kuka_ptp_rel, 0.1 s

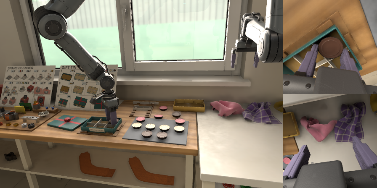R joints -17 1 0 123 8 -96 -8, 361 -262 274, 17 0 -98, 0 -100 0, 94. L joints -32 46 -19 92 -30 -38 19, 142 389 37, 0 0 -100, -70 -71 0, 50. Torso joints 759. Base. Camera -700 4 488, 91 24 -33, 23 -97 -6

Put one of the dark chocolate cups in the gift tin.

L: GRIP(64.8)
